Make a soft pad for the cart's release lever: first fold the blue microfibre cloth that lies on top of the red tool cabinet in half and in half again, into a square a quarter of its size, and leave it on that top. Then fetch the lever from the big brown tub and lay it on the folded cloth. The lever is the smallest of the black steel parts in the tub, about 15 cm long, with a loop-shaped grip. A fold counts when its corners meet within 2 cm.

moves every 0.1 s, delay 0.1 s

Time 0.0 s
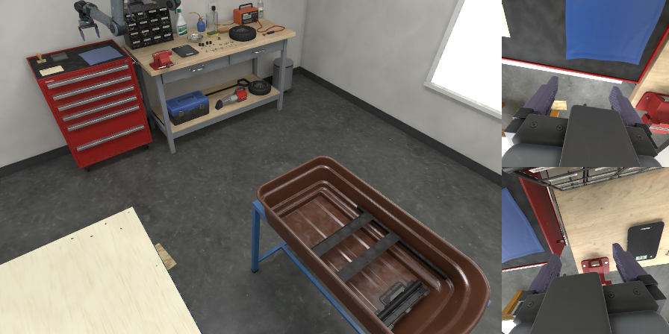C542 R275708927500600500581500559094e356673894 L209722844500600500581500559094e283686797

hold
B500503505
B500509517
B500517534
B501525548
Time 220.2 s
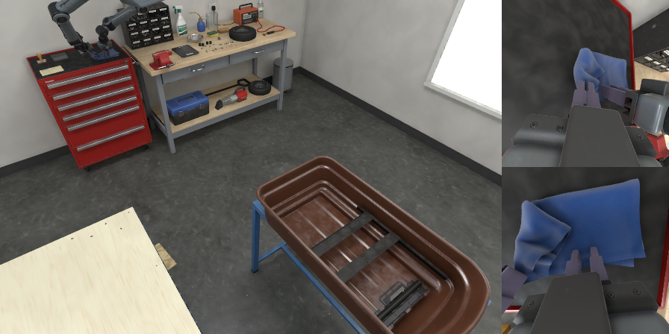C542 R215766870480595522574500567020e302674880 L196756855497567575579456542004e217651757

R500491500
hold
R500499500
hold
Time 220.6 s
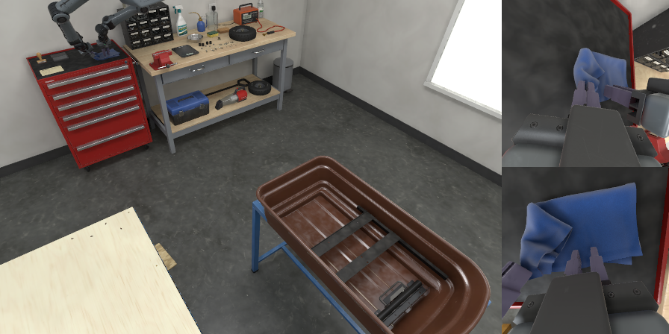C542 R215764870480595522574500567020e303674881 L196756855497567575579456542004e217651757

hold
R500496501
R500491502
R502487504498500501500e506502511
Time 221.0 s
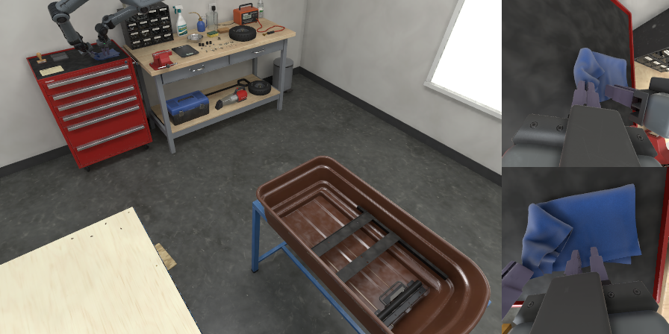C542 R215762870480595522574500567020e303674881 L196756855497567575579456542004e217651757

R503485507496500502500
R505487513492500504500
R507490516489500507500
R509491518487500508500
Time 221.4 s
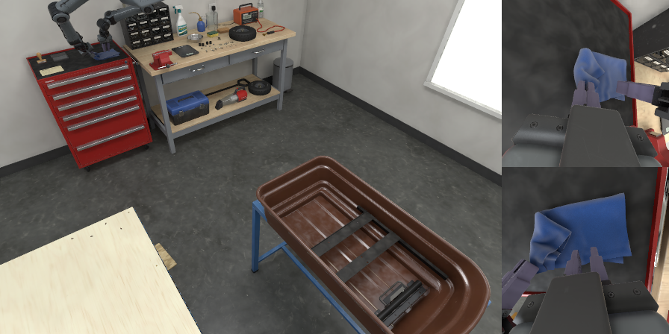C542 R216757873477596516574507567020e309677888 L196756855497567575579456542004e217651757

R509492517487499507500
R506494514490499506500
R504496509494500504500
R502498504497500502500
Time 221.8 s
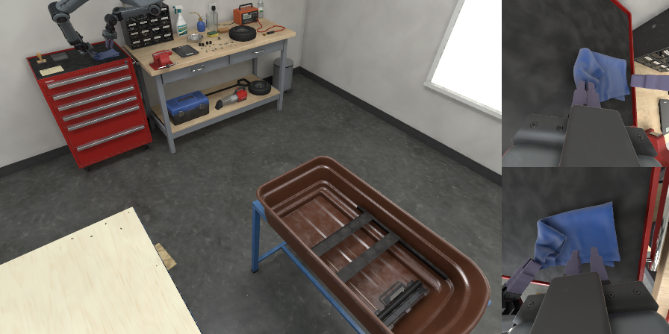C542 R220753880467594498572527564020e321681896 L196756855497567575579456542004e217651757

hold
hold
hold
R505502501496499502500
R511504501492499504503
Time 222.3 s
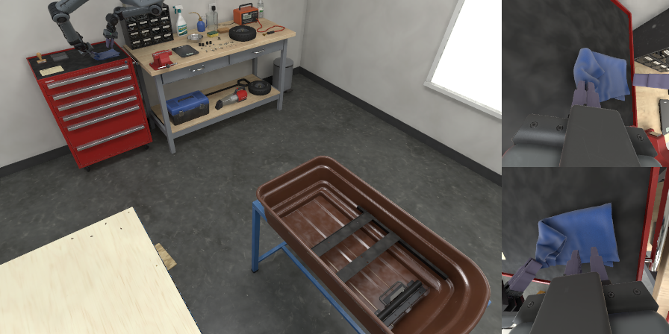C542 R220753881465594496571530564020e322681897 L196756855497567575579456542004e217651757

R518507502489498505500
R520508502487498507500
R522508503486498508500
R522507503486497508500
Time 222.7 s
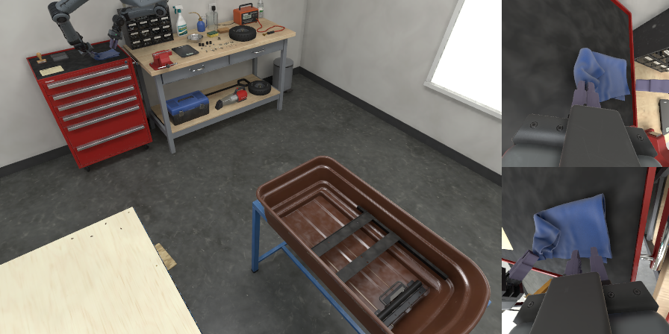C542 R227755882458589480567545559022e332685899 L196756855497567575579456542004e217651757

R519507502487498506500e520502508
R515509502490498505500
R509513501494499503500
R504515500498500501500
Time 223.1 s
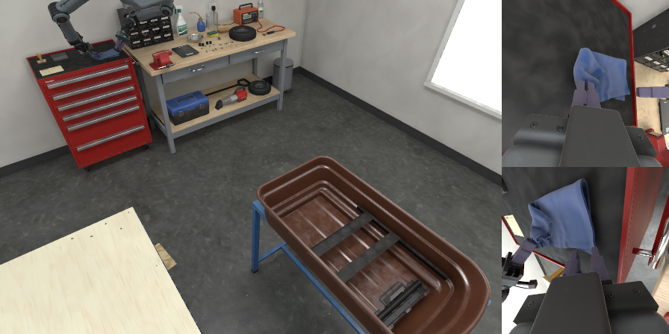C542 R235759883451579463560561552023e342686902 L196756855497567575579456542004e217651757

R500513498
R499511498
R499508499
R498504499
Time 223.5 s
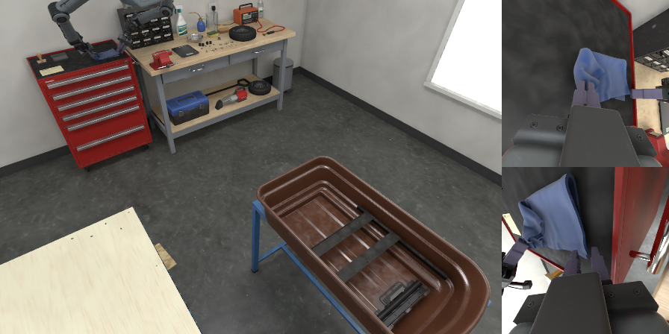C542 R236765883450578461559563550023e341686901 L196756855497567575579456542004e217651757

hold
hold
hold
R500501500
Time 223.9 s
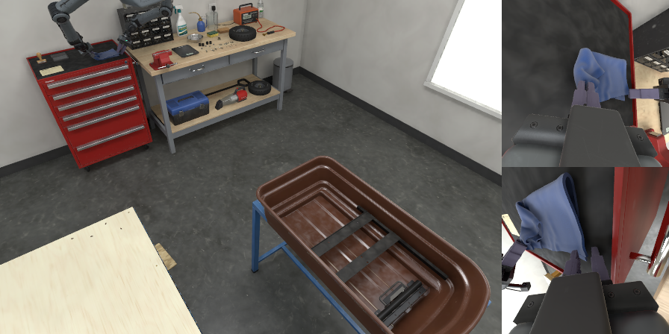C542 R236766883451578461559563550023e340686901 L196756855497567575579456542004e217651757

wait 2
R497500499
R495500497
R492500496
R493500497
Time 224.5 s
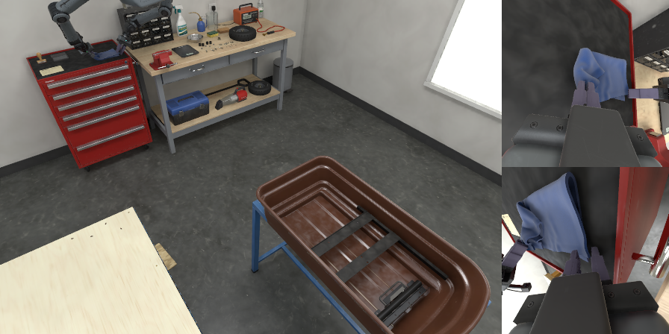C542 R235766882451578461559563550023e339686900 L196756855497567575579456542004e217651757

R494500497
R496499498
R498499499
hold
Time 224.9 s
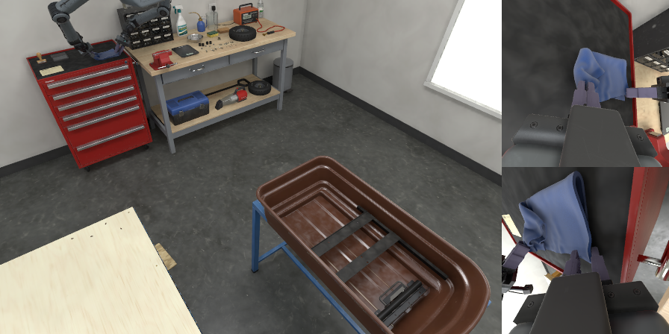C542 R232766881451578461559563550023e337686899 L196756855497567575579456542004e217651757

hold
R500500500500500500493
R501500500
hold
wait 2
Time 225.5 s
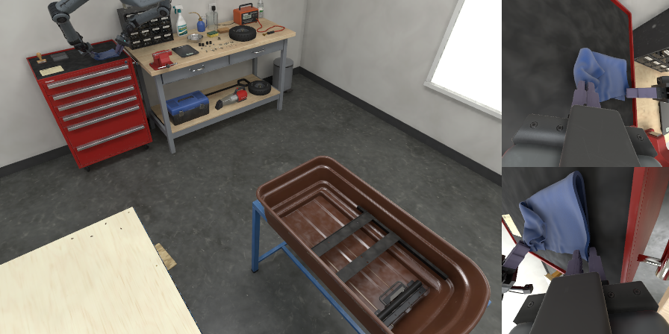C542 R232765881451578461559563550016e337686899 L196756855497567575579456542004e217651757

hold
R500500501500500500493
R501501501
R502501502500500500495
R502501502
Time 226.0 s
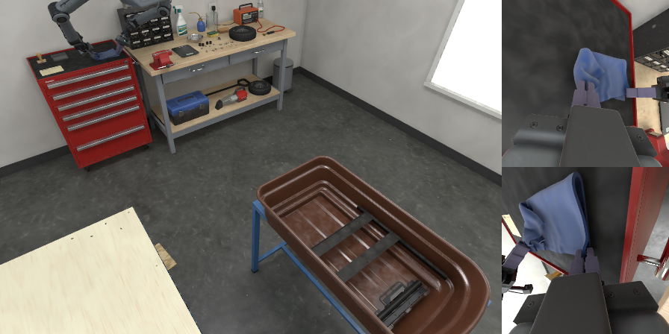C542 R232766881451578461559563550008e337686900 L196756855497567575579456542004e217651757

R502501501
R502501501
hold
hold
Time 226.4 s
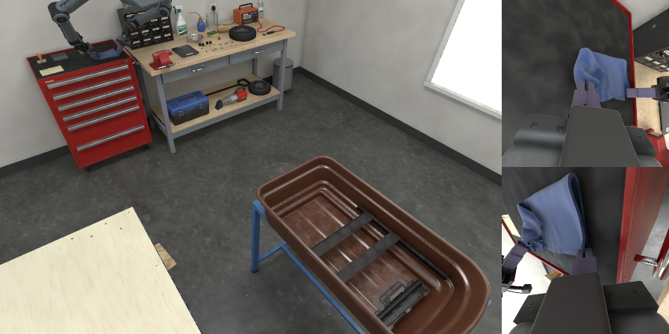C542 R233766882451578461559563550003e338686900 L196756855497567575579456542004e217651757

hold
hold
R500496500499500503500
R499492500497500505500
R499490499495500506500
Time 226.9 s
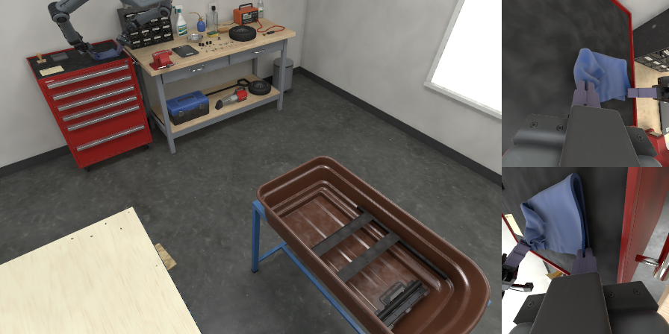C542 R233765882448576460558565550003e339686900 L196756855497567575579456542004e217651757

R497487498494500507500
R496487498493500508500
R495487498493499509500
R495488498494500508500
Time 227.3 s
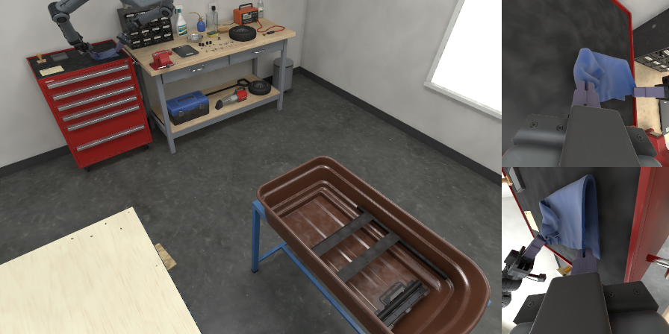C542 R232760881441566453550575543003e341687900 L196756855497567575579456542004e217651757

R496491499495500506500
R498495499497500504500
hold
hold
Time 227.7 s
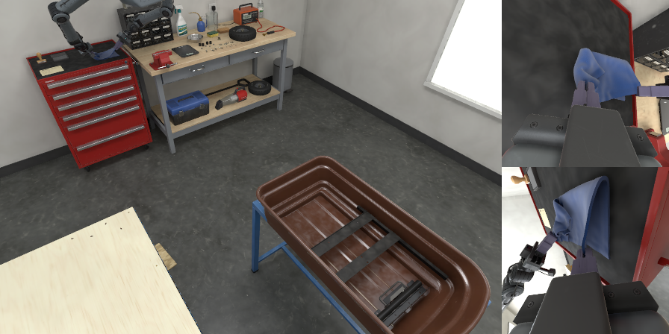C542 R231756880436558450544581538003e342687900 L196756855497567575579456542004e217651757

hold
R500499497499501500500
R499498495499502500500
R499497493499503501500
R499497492499504501500
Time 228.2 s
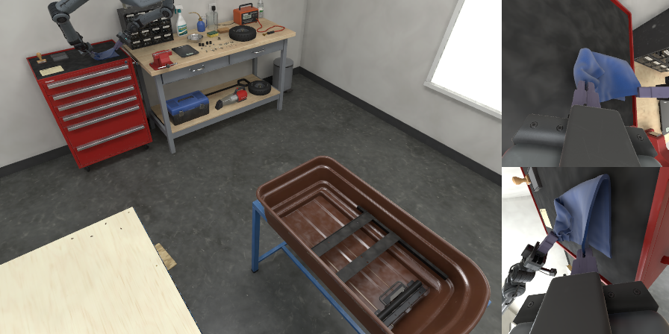C542 R231756880436558450544582537003e343688899 L196756855497567575579456542004e217651757

R500498491499504501500
R500498492499505501500
R501500493499506500500
R502504493500506500500
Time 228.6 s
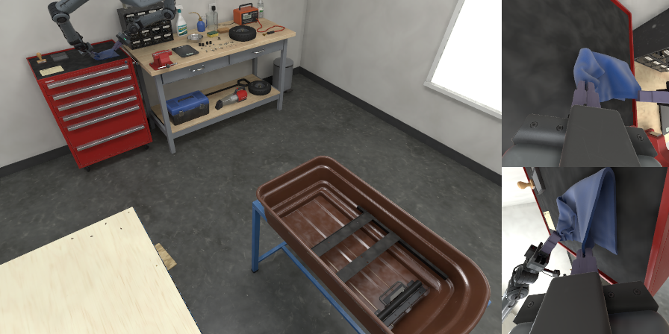C542 R230754876431556454546583533003e347690895 L196756855497567575579456542004e217651757

R502504494500505501500
R502503496500503500500
R501501498500502500500
R500500500
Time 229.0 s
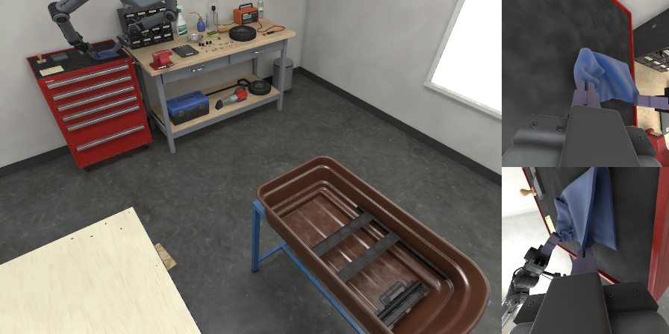C542 R231756873428556458548583530003e351692891 L196756855497567575579456542004e217651757

hold
hold
R500502502500500499500
R500505505500500498500
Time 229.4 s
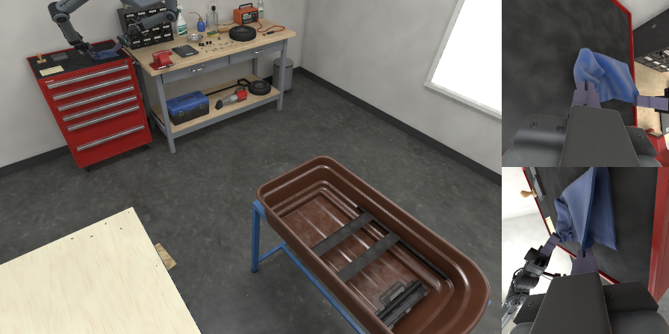C542 R231756873428556460548583529003e351692890 L196756855497567575579456542004e217651757

R500507507501499497500
R500507509501499497500
R500508509501500497500
R500509508501501497500
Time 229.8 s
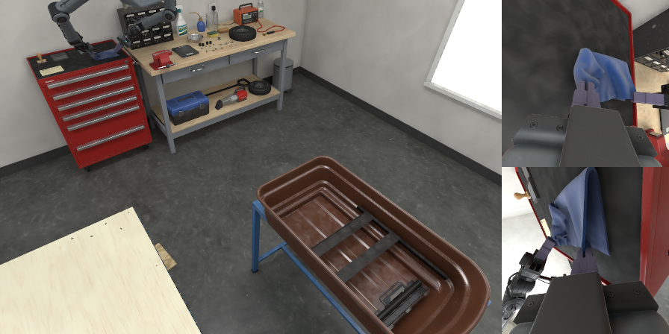C542 R231759876430559459551581531003e349691892 L196756855497567575579456542004e217651757

R500509506501501497500
R501509505501501497500
R501508504501501498500
R500506503501501499500
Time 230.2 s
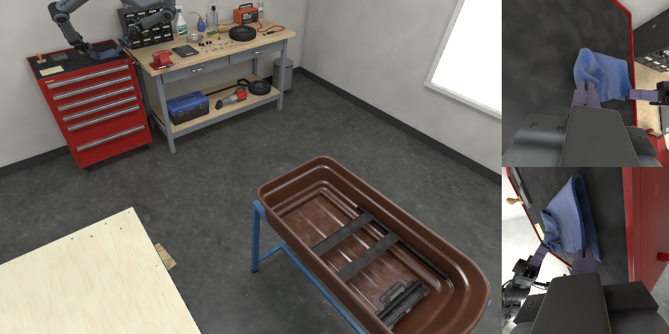C542 R232763879433563461555578531003e347690893 L196756855497567575579456542004e217651757

R500503502500501499500
hold
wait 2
R499500500500500500510
R498499499500500500515
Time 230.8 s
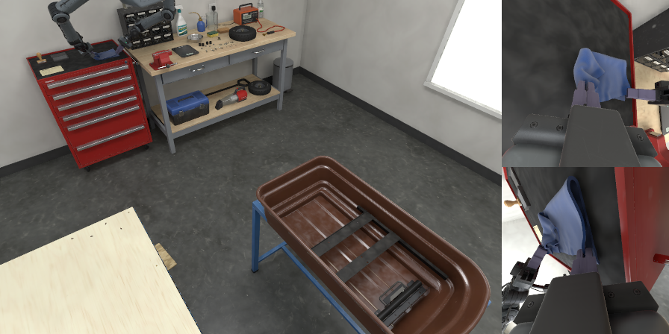C542 R232764880433564462556577531003e346690893 L196756855497567575579456542004e217651757

R497498498
R497498498
R497499498
R497499498
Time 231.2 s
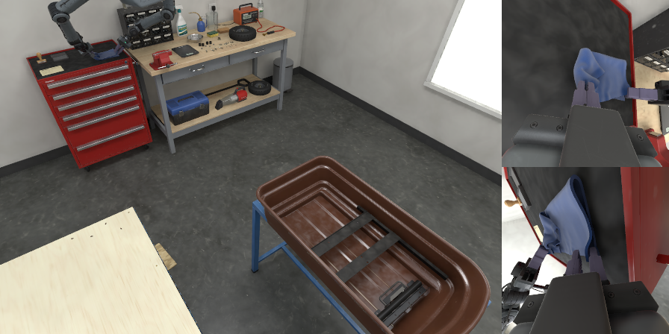C542 R231764879433564462556577531018e345690893 L196756855497567575579456542004e217651757

hold
R499499499
hold
hold
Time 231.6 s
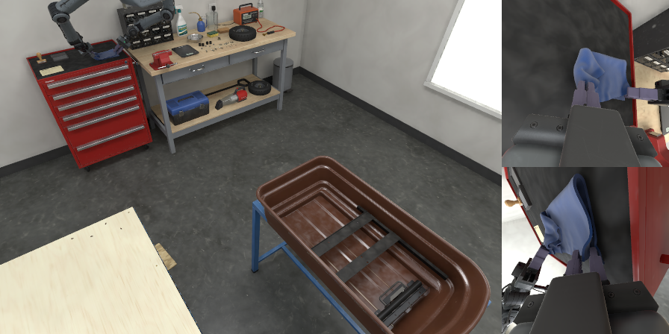C542 R230763879433564462556577531018e345690893 L196756855497567575579456542004e217651757

hold
R499501500500504500500
R497501499500509500500
R496501498500514500500
R495501499500517500500
